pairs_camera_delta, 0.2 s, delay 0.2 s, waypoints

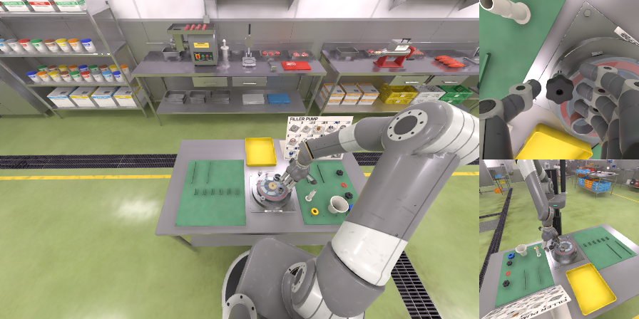R 298 128 901, 0 60 80, -87 39 -29, 50, tips 0 -38 176, 30 35 178, 0 36 178, -30 35 178. Base. Camera 911, 0 -60 -80

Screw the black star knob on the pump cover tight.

position x=+0 y=+0 z=+0 rotation rx=+0.0 ry=+0.1 rz=+0.1 grip=-15 thumb thumb_x=+0 thumb_y=+9 thumb_z=+0 index index_x=+0 index_y=-7 index_z=+0 middle middle_x=+0 middle_y=-8 middle_z=+0 ring ring_x=+0 ring_y=-7 ring_z=+0 | base forward=+0 left=+0 turn_left=-0.1
